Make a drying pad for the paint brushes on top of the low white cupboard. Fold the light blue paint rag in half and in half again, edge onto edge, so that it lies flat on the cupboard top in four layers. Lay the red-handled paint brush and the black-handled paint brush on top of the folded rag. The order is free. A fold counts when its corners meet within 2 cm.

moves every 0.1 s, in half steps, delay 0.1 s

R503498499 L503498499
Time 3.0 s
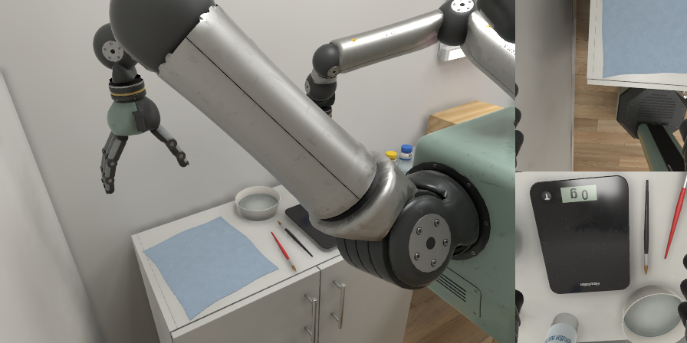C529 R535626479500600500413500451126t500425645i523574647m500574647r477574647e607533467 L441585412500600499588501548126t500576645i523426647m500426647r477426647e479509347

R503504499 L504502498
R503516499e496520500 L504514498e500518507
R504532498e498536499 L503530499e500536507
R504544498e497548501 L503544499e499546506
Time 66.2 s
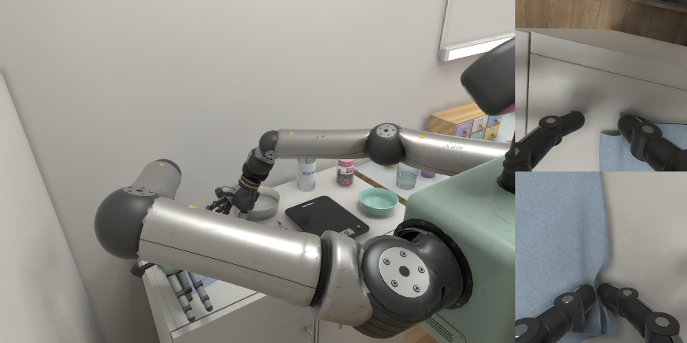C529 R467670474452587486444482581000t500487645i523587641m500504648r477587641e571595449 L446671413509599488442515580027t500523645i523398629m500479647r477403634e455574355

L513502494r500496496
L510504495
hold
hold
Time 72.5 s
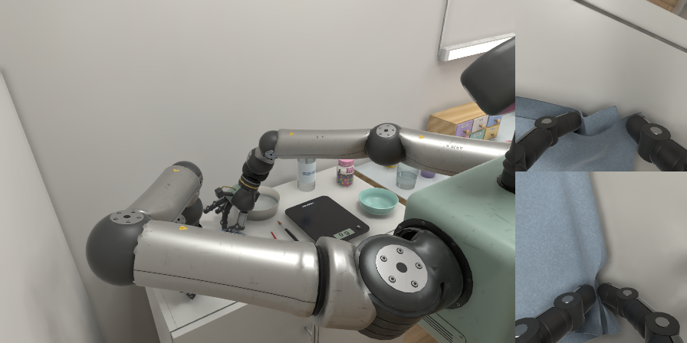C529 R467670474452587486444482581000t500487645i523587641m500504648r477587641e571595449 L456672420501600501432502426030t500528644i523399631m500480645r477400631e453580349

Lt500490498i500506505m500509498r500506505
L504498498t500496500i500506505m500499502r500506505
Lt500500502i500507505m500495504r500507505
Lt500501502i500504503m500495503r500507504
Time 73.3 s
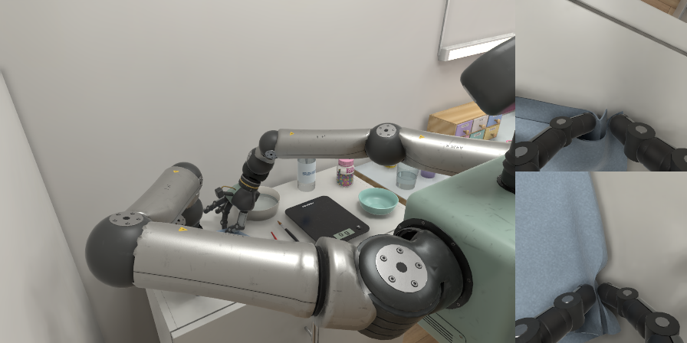C529 R467670474452587486444482581000t500487645i523587641m500504648r477587641e571595449 L456672420502600502432503426010t500516643i523408638m500488645r477412640e453580348

L501496498i500497498m500498501r500494496
L501486498i500496497r500494496
L503476499i500496497r500495496
L503466499i500497497r500496497
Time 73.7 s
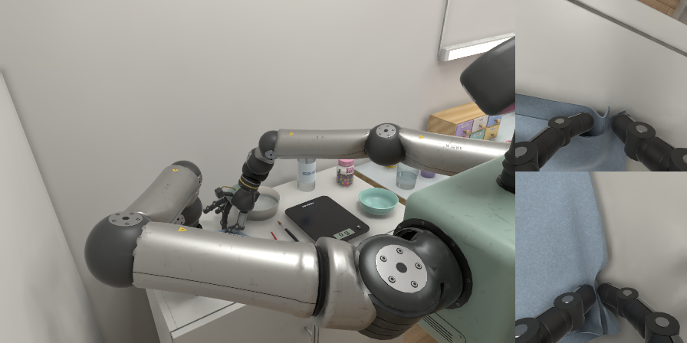C529 R467670474452587486444482581000t500487645i523587641m500504648r477587641e571595449 L456671419502600502432503426014t500518645i523405635m500486646r477405636e453580348

L503460499t500503501i500493494m500495501r500493494e504480500
L503458499t500506500m500491501e508466502
L503460499t500509500m500489500e508468502
L503466499t500508500m500491500
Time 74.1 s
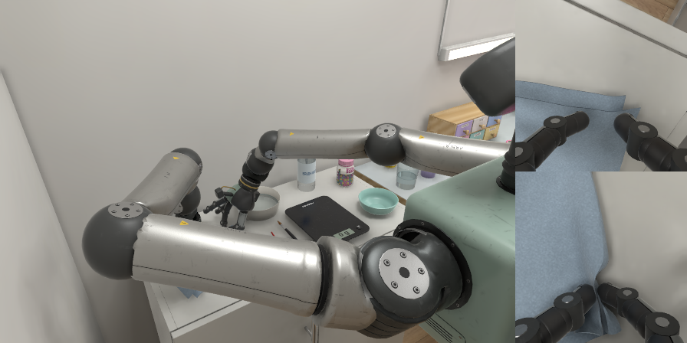C529 R467670474452587486444482581000t500487645i523587641m500504648r477587641e571595449 L456663420502600502433503426023t500521645i523398630m500481647r477399630e453575347

L503476499
hold
hold
L503498499
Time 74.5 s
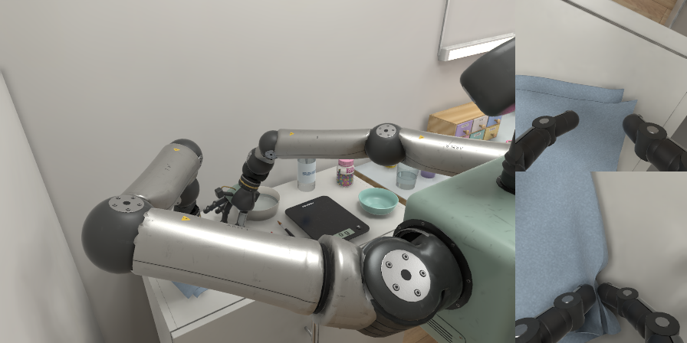C529 R467670474452587486444482581000t500487645i523587641m500504648r477587641e571595449 L456659420502600502433503426036t500527645i523398629m500474647r477398629e454572347

hold
Rt500516492i500501499m500473483r500501499
R505498499t500508496i500507495m500487491r500507495
R504498500t500498499i500508494m500506497r500508494
Rt500493500i500510493m500513498r500510493
R505490499t500491501i500510492m500514499r500510492 L504498500
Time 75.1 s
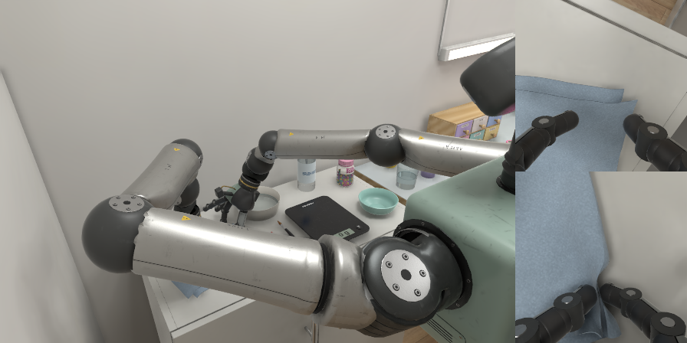C529 R467670474452587486444482581001t500487644i523593637m500507646r477593637e571595448 L456659420502600502433503426036t500528645i523398629m500474647r477398629e454572347

R505474499t500493501i500508493r500508493 L506500501499500502500
R508458498501500498500t500497500m500504500 L510502503
R515446498503498495500m500501500 L511504504498502503500
R525450489506496490500 L513506506498502503500
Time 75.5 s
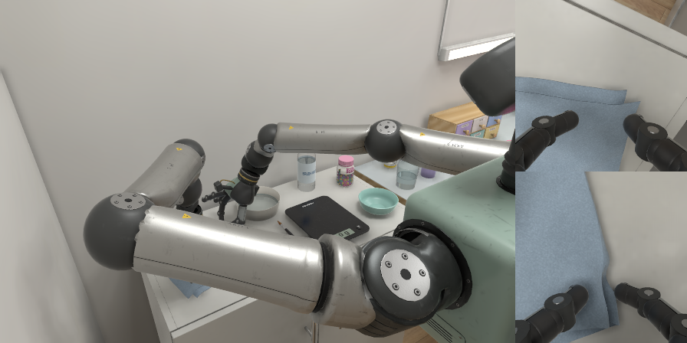C529 R468664475453587487443482580020t500480645i523602630m500519646r477602630e571593448 L457659420501600501432502426036t500528645i523397629m500474647r477398629e454572348

R540470480512496484500 L513506506498502503500
R550490474516494477500 L512506507
R554496472517492475500 L514504508496502502500
R552498468517492475500 L512504507496502502500
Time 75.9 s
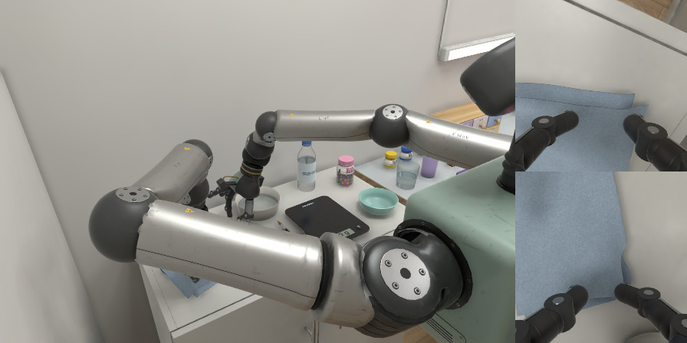C529 R476659471466594494438482576020t500480645i523602629m500519646r477602629e572584449 L459661422499600499431499427036t500528645i523397629m500474647r477398629e455572351

R553498471517492475500 L512506507498502503500e505490522
R550500472516494477500 L513506506e508486521
R544508470512496484500 L511502504499502502500e508486521
R535516472508496491500 L509502505499502502500e506492518
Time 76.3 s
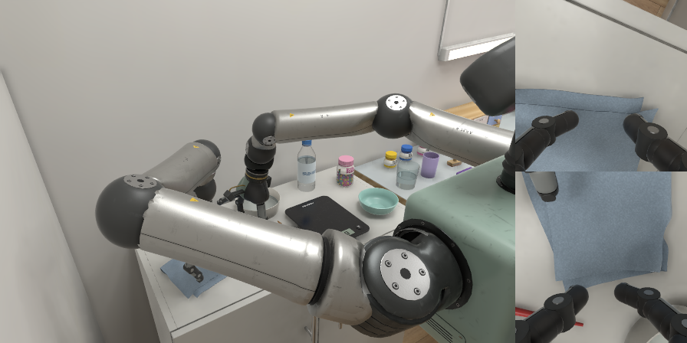C529 R486659465481598504431484571020t500480645i523602629m500519646r477602629e573577448 L461663423497600497430496428036t500528645i523397629m500474647r477398629e456570355

R525516478502498497500 L507502504499500502500
R516512484 L506500501499500502500
L504498500
hold
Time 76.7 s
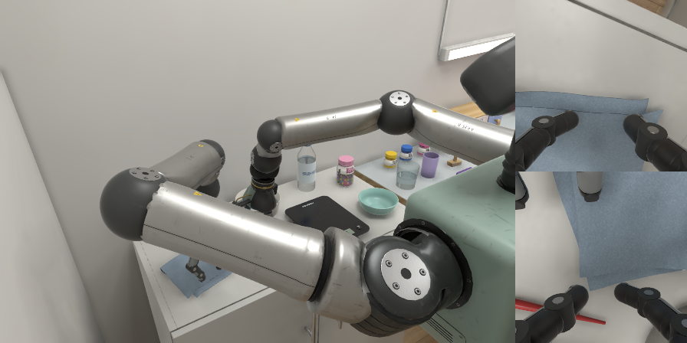C529 R490662461484599506430484570020t500480645i523602629m500519646r477602629e575577451 L462663424496600496430495429036t500528645i523397629m500474647r477398629e457568358

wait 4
R503498499
hold
R503498499
hold
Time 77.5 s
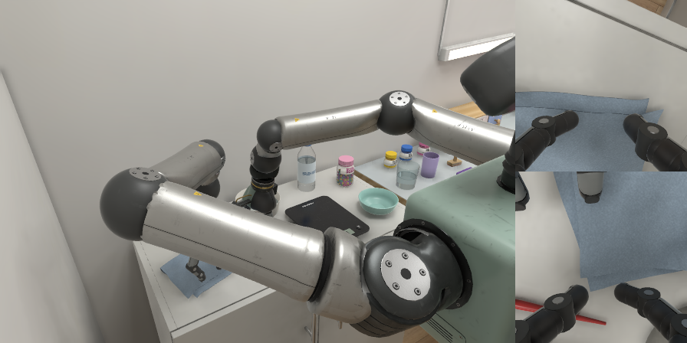C529 R490662461484599506430485570020t500480645i523602629m500519646r477602629e575577451 L462663424496600496430495429036t500528645i523397629m500474647r477398629e457568358

hold
R497516505e490510489 L501510498
R494534510 L501524498
R496534507 L501528498
R500528500 L501524498
